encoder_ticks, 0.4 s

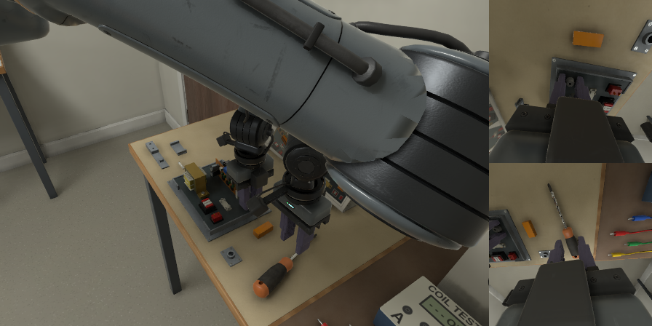R joints 56 52 -94 103 -62 -26 130, 363 -271 97, 0 0 -100, 9 -100 -1, 30. L joints 57 -10 -107 52 -61 -19 62, 386 -86 30, 0 0 -100, -100 1 0, 22. Torso joints 656. Base. Camera 47 -577 630, 43 65 -63, 84 -55 0
2680,2643,981,3216,1338,1749,3522,30,2691,1929,831,2639,1351,1827,2749,22,656,0,0,2048

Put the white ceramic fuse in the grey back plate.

2680,2643,981,3216,1338,1749,3522,30,2715,1954,857,2709,1311,1810,2787,22,656,0,0,2048
